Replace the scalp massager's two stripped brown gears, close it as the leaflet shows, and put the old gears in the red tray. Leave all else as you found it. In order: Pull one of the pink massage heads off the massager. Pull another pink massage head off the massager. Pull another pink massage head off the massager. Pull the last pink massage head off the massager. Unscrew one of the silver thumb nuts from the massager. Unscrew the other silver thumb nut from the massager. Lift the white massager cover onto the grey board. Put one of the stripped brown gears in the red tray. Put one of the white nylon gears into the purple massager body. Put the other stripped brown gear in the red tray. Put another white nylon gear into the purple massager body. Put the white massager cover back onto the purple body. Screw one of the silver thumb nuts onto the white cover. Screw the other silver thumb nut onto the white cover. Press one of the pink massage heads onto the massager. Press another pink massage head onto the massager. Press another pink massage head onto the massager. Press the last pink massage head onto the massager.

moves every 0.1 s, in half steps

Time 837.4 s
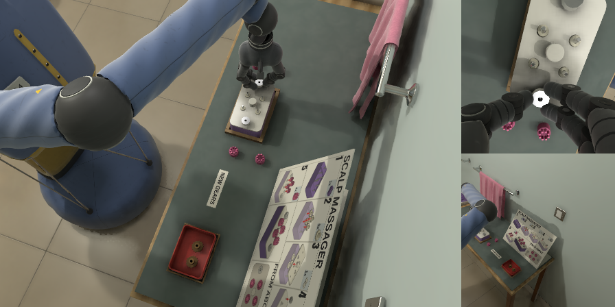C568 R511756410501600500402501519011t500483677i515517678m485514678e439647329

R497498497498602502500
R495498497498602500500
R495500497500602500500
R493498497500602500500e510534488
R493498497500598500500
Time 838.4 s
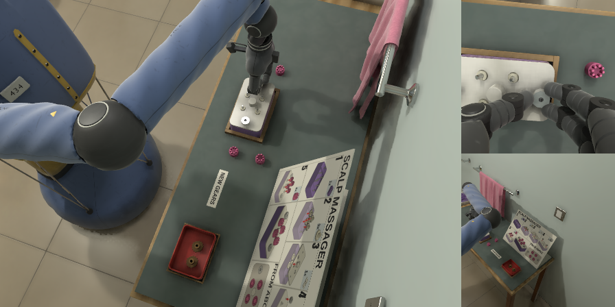C568 R510756408500600499537501593010t500483677i515517678m485515678e442657325

R493498504500596500500
R493498504500598500500e500502500
R495500503500592500500e498496502
R495498505500584500500e500498502
R495498505500570500500e497486505
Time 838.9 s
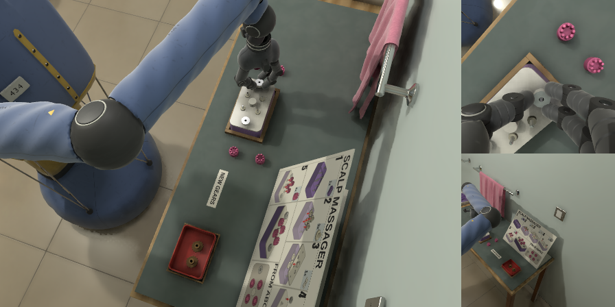C568 R509756409499600500594501533011t500484677i515517678m485515678e442656325

R497500505500550500500e492474510
R497498503500524500500
hold
hold
hold
R497498503500500500500
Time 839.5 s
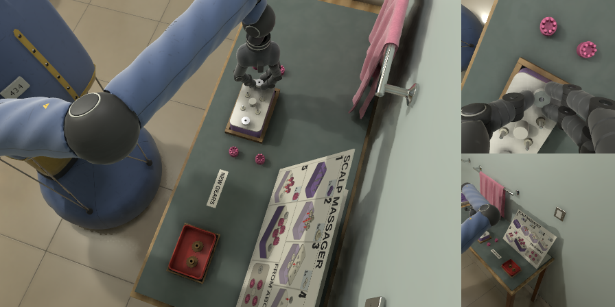C568 R509756409499600500599501511010t500484677i515518678m485516678e441652326

hold
hold
Re499492504
R498496502e495482507
Re494480510
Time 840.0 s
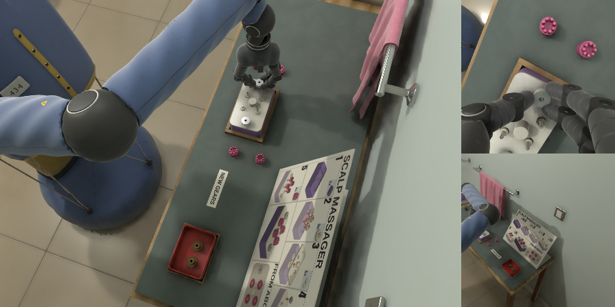C568 R509756409499600500599501510010t500484677i515518678m485516678e440650327

R497496503e493482508
R497494503
Rt500507497i500494498m500493497
Rt500508497
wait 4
Rt500504499i500497499m500496499
Rt500501500i500499500m500499500
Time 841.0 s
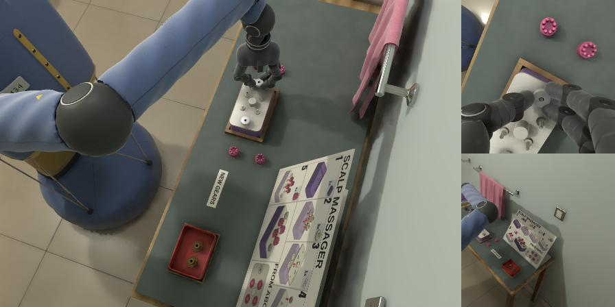C568 R509756409499600500599501511011t500483677i515518678m485516678e439647328

Rt500499500i500502500m500502500
Rt500497500i500503500m500503500
Rt500496499i500504499m500503499
Rt500491500i500507500m500507500
Rt500493500m500507500
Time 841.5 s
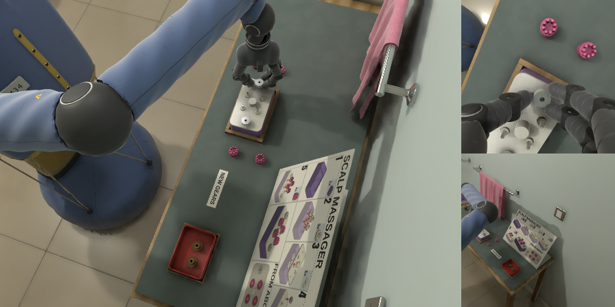C568 R508756409499600500599501511021t500478677i515523678m485521678e439647328

Ri500502500
Rm500502500
hold
R500498502500488500500m500499500e496488509
R502500502500468500500e493476516
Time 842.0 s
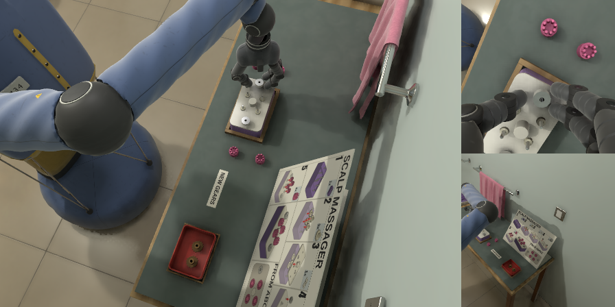C568 R509756409499600500599501514029t500474677i515525678m485526678e439646328

R502500502500442500500
R502500502500418500500e490470521
R502500502500402500500
R500498502500396500500e485462526
R498498500500394500500
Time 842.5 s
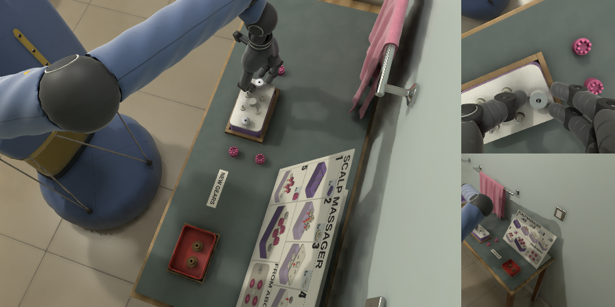C568 R510756409499600499563501577029t500474677i515525678m485525678e436637335

R498496500502392500500e483460526
R500496500502392500500
R500496500500394500500
R498498500500394500500e481462537
R498498502500394500500
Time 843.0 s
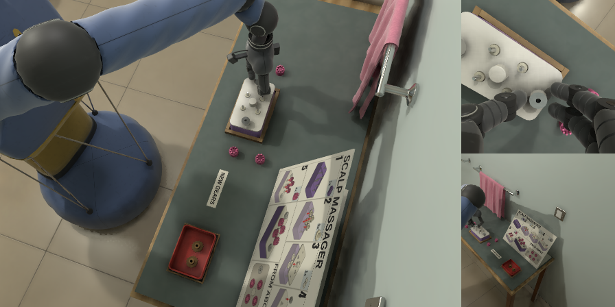C568 R510756410499600499480501598029t500474677i515525678m485525678e430626343

R498496502502394500500
R498498500502394500500e478466538
R498498498500398498500
R498496500500406498500e490486521
R498496500502412500500e502502498
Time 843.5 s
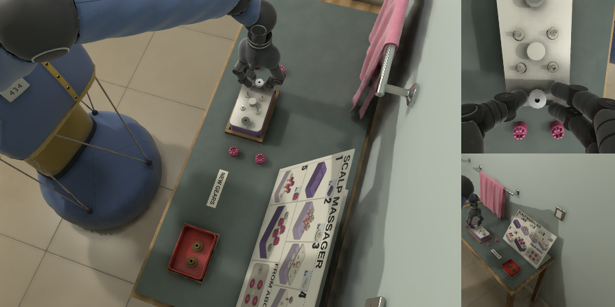C568 R510756410501600499405501532029t500474677i515525678m485525678e425617353

R500498500502414500500e506508490
R498498500500416500500e503504497
R498496500500416500500e503506497
R498496500500414500500e499498504
R498498500500414500500e500500502
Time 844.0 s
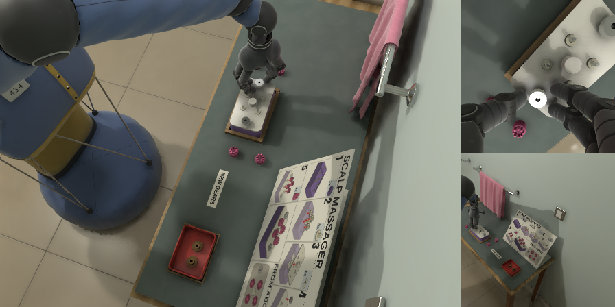C568 R510756410500600500410500456029t500474677i515525678m485525678e425617352

R498498502500416498500e500500502
R498500502500416500500e503506497
R498496500500414500500e503506495
R498496500500414500500e502502498
R498498500500416500500e503504495
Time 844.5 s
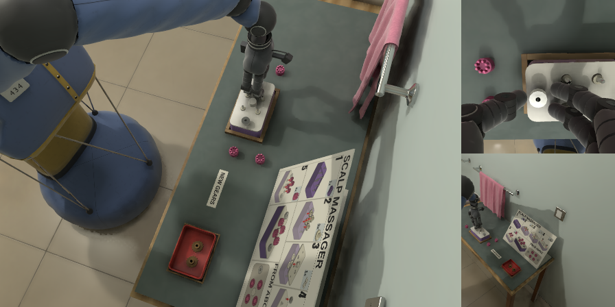C568 R509756410500600501468501405029t500474677i515525678m485525678e425617352

R498498500500416500500e503504497
R498498500500414500500e503506497
R498496500500414500500e503504497
R498498500500416500500e502504500
R500498500500416500500e500502502
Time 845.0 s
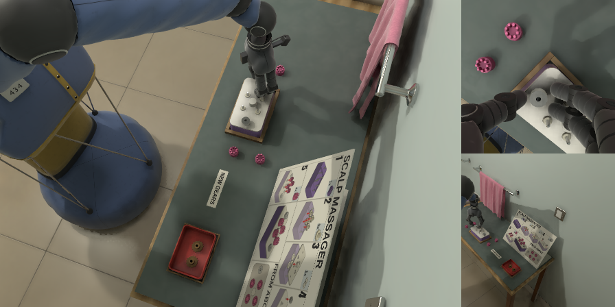C568 R509756410500600501537501407029t500474677i515525678m485525678e425616352

R498498502500426500500e505508495
R498498500500442500500e511514485
R498500500500466500500
R500498500
R498496500500498500500
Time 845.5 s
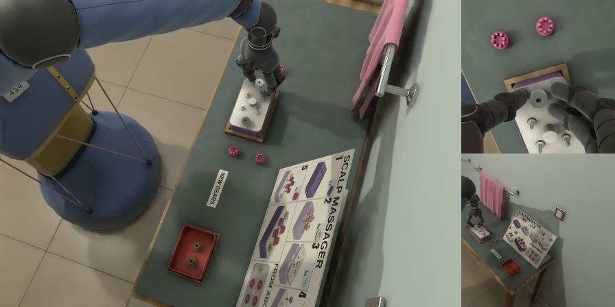C568 R509756410499600501578501438029t500474677i515525678m485525678e425617351

hold
Rt500504500i500497500m500496500
Rt500506500i500495500m500494500
hold
Rt500506500i500495500m500494500
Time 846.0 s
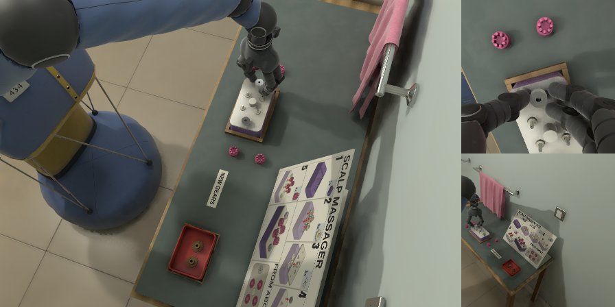C568 R509756409499600501578501438020t500478677i515521678m485520678e425617351

Rt500501500i500495500m500494500
Ri500495500m500494499
Ri500495500m500494499
Ri500495500m500495500
Ri500495500m500501500
Rt500504498i500499499m500499499
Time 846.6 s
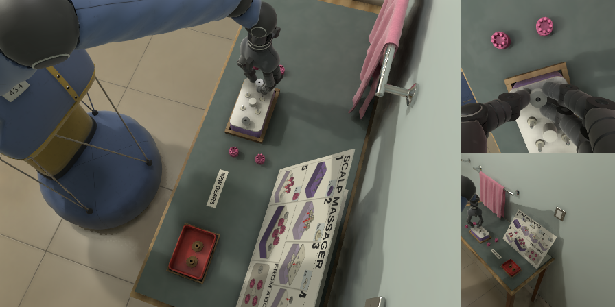C568 R509756409499600501578501438013t500478677i515514679m485514678e425617351

R498498500500502500500t500508497i500498498m500496498
R498498500500520500500t500508497i500497498m500495498
R498498500500542500500i500496498
R498498500500570500500
R498498500500594500500t500507498i500495499m500495498
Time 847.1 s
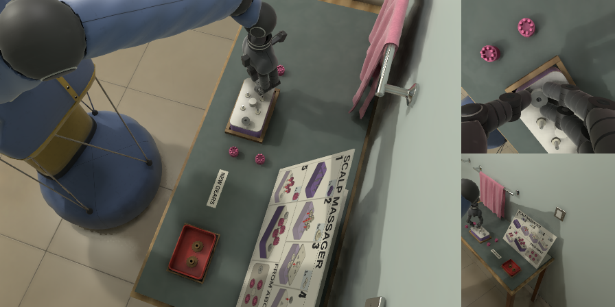C568 R509756410500600501549501413012t500480676i515515677m485513678e427620347

R498498500500606500500t500508497i500495498m500494498
R498498500500606500500t500509497i500494498m500493498
R498498500498606500500
R498496500498606500500m500494498
R498498500498608500500
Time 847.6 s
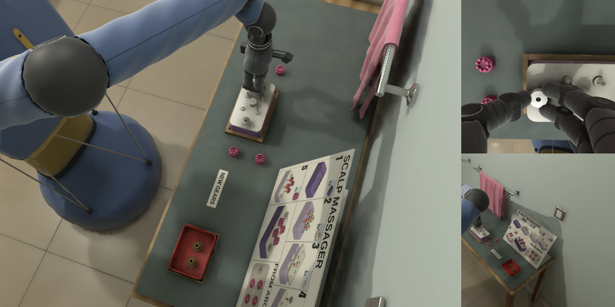C568 R509756410501600501455501411011t500480677i515514677m485512678e433631337

R498498500500608500500
R498498500500606500500
R498498500498606500500
R498498500498606500500
R496498501500604500500e515538486
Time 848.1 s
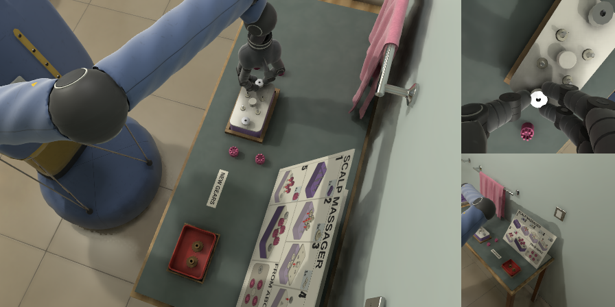C568 R510756410501600500401501488011t500480677i515514677m485512678e438643331

R496498499500602500500
R496498499500602500500
R498498500498600500500
R496498501498600502500
R496498501500602500500
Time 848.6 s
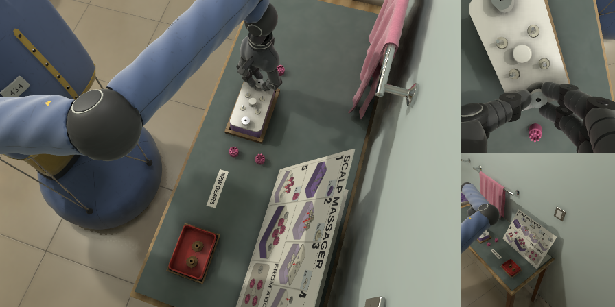C568 R510756410500600499431501572011t500480677i515513677m485513678e441653327

R496498501500602500500e510532492
R496498501500598500500
R496498501500594500500e501502504
R496498501500590500500e499496504
R497498503500588500500
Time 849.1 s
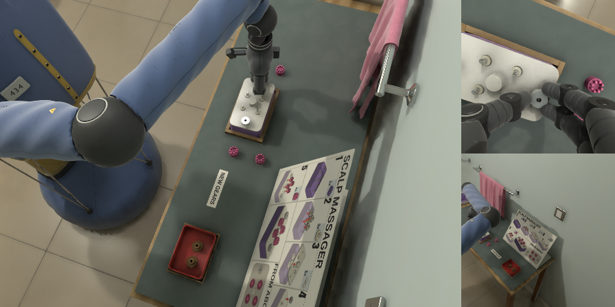C568 R510756409500600499511501599011t500481677i515514678m485513678e442656326

R497498503500590502500e502502502
R497498503500592502500e499494504
R497498503500598500500
R498498502500598500500e500502500
R498498502500594500500e499494504
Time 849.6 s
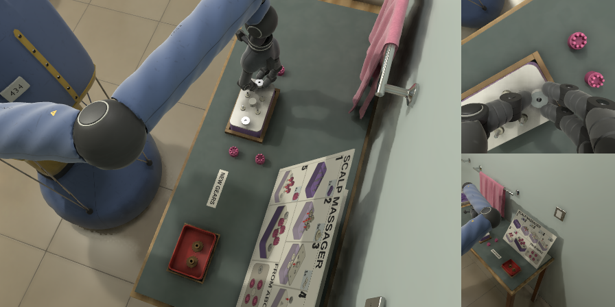C568 R510756409499600500583501555011t500481676i515514678m485513678e442657325

R497498503500584500500e500498502
R497498503500570500500m500492497e497490503
R498498502500552500500e493474508
R498498502500528500500
hold
